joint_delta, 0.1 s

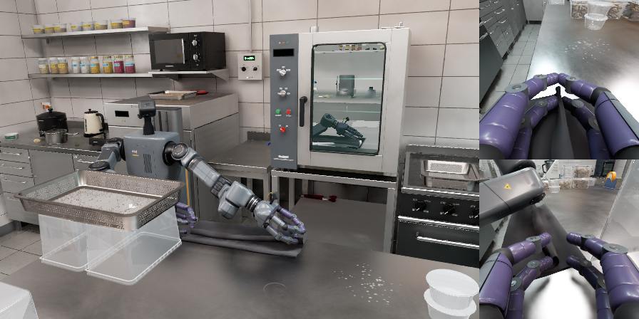R joints 82 -22 -90 58 70 -14 102, 606 578 50, 21 94 -27, 98 -22 0, 23, tips 22 -21 176, 22 21 176, -22 21 176, -22 -21 176. L joints 40 61 -10 55 -2 -72 155, 556 1007 58, 5 88 -47, 100 -5 1, 0, tips 22 4 177, 22 -8 178, -22 -8 177, -22 10 177. Torso joints 460. Camera 1787 1348 705, -88 -40 -27, -41 91 -3

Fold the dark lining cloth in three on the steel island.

R500518507530482492515502t500499500i500501500m500501500r500499500 L515494491490495502499500t500472483i500542472m500539474r500460475
